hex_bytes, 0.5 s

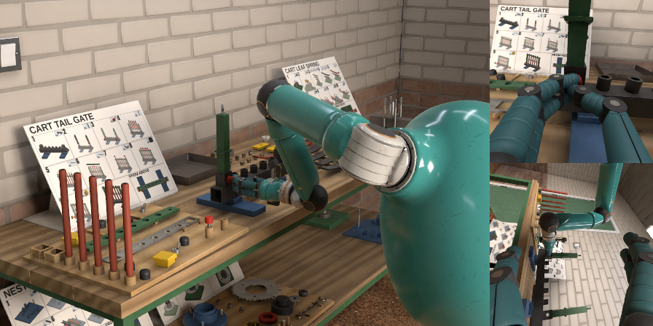R 416 561 1787, -88 -21 -43, 27 -96 -8, 126, tips 0 -75 146, 12 74 147, -12 74 147. L -27 578 1826, -85 -3 52, 52 0 85, 0, tips 0 -2 141, 12 2 143, -12 3 143. Base. Camera 1523, 0 28 96, 100 1 0

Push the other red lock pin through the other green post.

8008008008008008000008008008008008008008008008008287AE6807F179C813E848009BC8CA80067288E80066B891800800800
